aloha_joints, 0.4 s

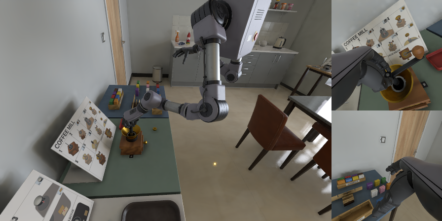R joints -11 8 138 23 -67 23, 442 -204 409, 29 49 -82, 96 -12 27, 96, tips 15 -12 123, 26 105 124, 5 106 125, -16 106 122, -40 102 103. L joints -35 22 109 -22 -54 79, 282 443 186, 10 1 -100, -62 -78 -7, 14, tips 16 -33 124, 22 -62 126, 5 -61 125, -12 -43 56, -28 -41 50. Torso joints 686. Base. Camera -267 833 759, 50 -65 -57, -76 -65 6
[-0.608, 0.381, 1.905, -0.388, -0.939, 1.385, 0.15, 0.016, -0.033, 0.124, 0.022, -0.062, 0.126, 0.005, -0.061, 0.125, -0.012, -0.043, 0.056, -0.028, -0.041, 0.050, -0.198, 0.132, 2.404, 0.400, -1.168, 0.400, 1.00, 0.015, -0.012, 0.123, 0.026, 0.105, 0.124, 0.005, 0.106, 0.125, -0.016, 0.106, 0.122, -0.040, 0.102, 0.103, 0.686, 0.000, 0.000, 0.000]

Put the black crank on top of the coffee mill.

[-0.602, 0.373, 1.882, -0.397, -0.919, 1.390, 0.00, 0.021, -0.068, 0.107, 0.020, -0.041, 0.117, 0.005, -0.041, 0.115, -0.012, -0.043, 0.056, -0.027, -0.040, 0.051, -0.198, 0.133, 2.404, 0.400, -1.168, 0.401, 1.00, 0.015, -0.012, 0.123, 0.026, 0.105, 0.124, 0.005, 0.106, 0.125, -0.016, 0.106, 0.122, -0.040, 0.102, 0.103, 0.686, 0.000, 0.000, 0.000]
